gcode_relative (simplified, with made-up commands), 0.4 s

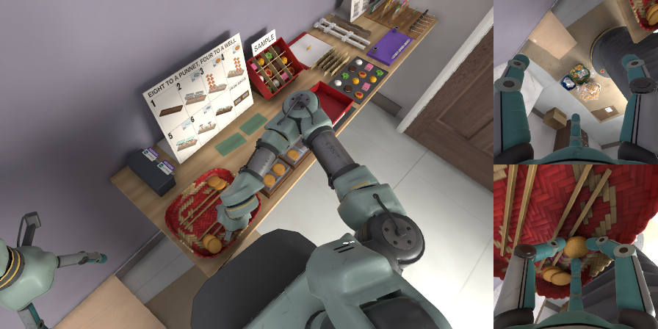R 354 -82 25, 14 2 -99, -98 -17 -14, 35, tips 0 -27 146, 23 13 145, -21 12 145. L 378 304 294, 0 0 -100, 0 -100 0, 142, tips 0 82 147, 71 -41 147, -71 -41 147. Base. Camera 109 100 873, 38 -37 -85, -63 -77 5

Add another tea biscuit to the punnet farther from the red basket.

T1 G91 G1 X-0.8 Y-0.9 Z10.2 A0.0 B0.0 C0.0 S20.4
T1 M100 (index) -1.2 -0.7 -0.9
